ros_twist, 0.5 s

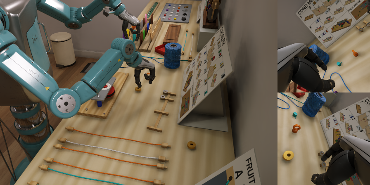R 545 -102 91, 0 0 -100, 93 36 0, 23, tips 15 20 125, 15 74 126, 6 44 74. L 536 180 175, 0 0 -100, -95 30 0, 17, tips 15 -25 124, 15 -69 126, 7 -44 74. Base. Camera 376 -909 643, 14 79 -59, 98 -18 -1

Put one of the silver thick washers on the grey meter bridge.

right_twist: {linear: {x: 0.122, y: -0.020, z: -0.057}, angular: {x: 0.00, y: 0.00, z: 0.54}}
right_gripper: {position: 0.015}
right_thumb: {thumb_x: 0.001, thumb_y: 0.014, thumb_z: -0.003}
right_index: {index_x: 0.001, index_y: -0.012, index_z: -0.003}
right_middle: {middle_x: 0.002, middle_y: 0.000, middle_z: 0.000}
left_twist: {linear: {x: 0.000, y: 0.000, z: 0.000}, angular: {x: 0.00, y: 0.00, z: 0.00}}
left_gripper: {position: 0.016}
left_thumb: {thumb_x: 0.000, thumb_y: 0.000, thumb_z: 0.000}
left_index: {index_x: 0.000, index_y: 0.000, index_z: 0.000}
left_middle: {middle_x: 0.000, middle_y: 0.000, middle_z: 0.000}
cmd_vel: {linear: {x: 0.000, y: 0.000}, angular: {z: 0.000}}
